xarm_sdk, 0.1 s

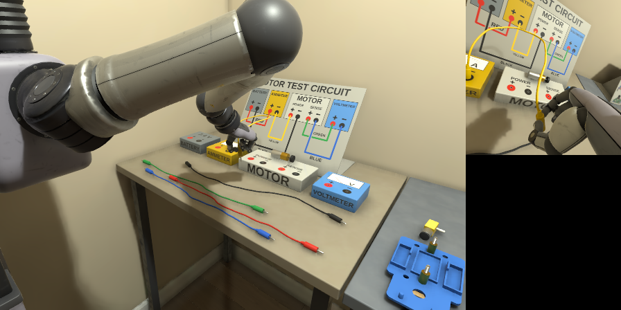R 475 -145 108, 17 27 -95, 85 -52 0, 3, tips 15 28 90, 15 48 91, 6 38 53, -8 36 47. Base. Camera -87 -581 404, 71 58 -39, 64 -77 1
arm.set_servo_cartesian([474.9, -144.5, 108.2, 180.0, -18.6, 58.6])
arm.set_gripper_position(27)
arm.move_thumb(14.9, 27.8, 90.4)
arm.move_index(15.3, 48.4, 91.5)
arm.move_middle(5.6, 37.5, 53.0)
arm.move_ring(-8.4, 36.1, 46.8)
base.move(0.0, 0.0, 0.0)

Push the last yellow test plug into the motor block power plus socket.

arm.set_servo_cartesian([506.3, -115.1, 115.3, 179.9, -30.9, 57.1])
arm.set_gripper_position(2)
arm.move_thumb(15.9, 34.8, 87.0)
arm.move_index(16.9, 40.9, 88.0)
arm.move_middle(5.6, 37.1, 53.2)
arm.move_ring(-8.3, 35.7, 47.2)
base.move(0.0, 0.1, 0.0)
